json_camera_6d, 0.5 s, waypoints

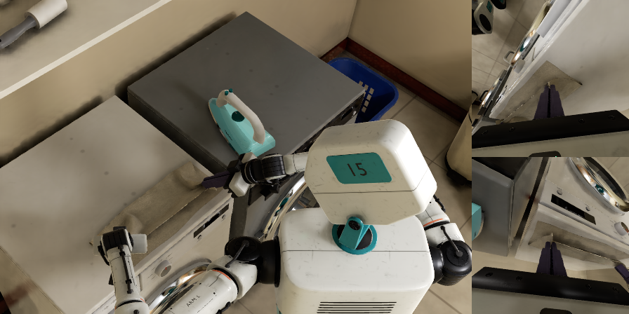R -82 75 1874, -71 19 68, -38 71 -59, 3. L -301 241 1726, -10 16 98, -99 4 -11, 3. Camera 1567, 7 -62 -78
{"right": {"position": [-0.082, 0.075, 1.874], "rotation": [0.593, 0.679, 0.433, -0.381, 0.710, -0.592], "gripper": 0.003}, "left": {"position": [-0.301, 0.241, 1.726], "rotation": [0.054, 0.987, -0.152, -0.993, 0.037, -0.110], "gripper": 0.003}}

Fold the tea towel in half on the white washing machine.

{"right": {"position": [-0.078, 0.097, 1.883], "rotation": [0.596, 0.673, 0.437, -0.371, 0.714, -0.594], "gripper": 0.005}, "left": {"position": [-0.291, 0.262, 1.736], "rotation": [0.062, 0.986, -0.152, -0.992, 0.045, -0.116], "gripper": 0.004}}
